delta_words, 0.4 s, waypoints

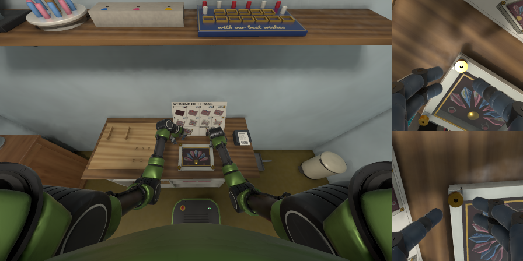R 114 883 444, 0 100 -5, 4 -5 -100, 38, tips 0 -28 145, 12 27 147, -12 27 146. L -124 851 444, -3 100 -3, 89 4 45, 37, tips 0 28 145, 12 -27 147, -12 -26 146. Base. Head 0 57. Camera 1786, 0 85 53, 100 0 0

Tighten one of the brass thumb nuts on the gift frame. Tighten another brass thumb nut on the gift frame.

R away 1 cw 1 open 1t500500500i500500500m500500500 L down 29 away 1 tipaway 1 ccw 40 tipleft 1 close 1t500500500i500501500m500500500 B500500500
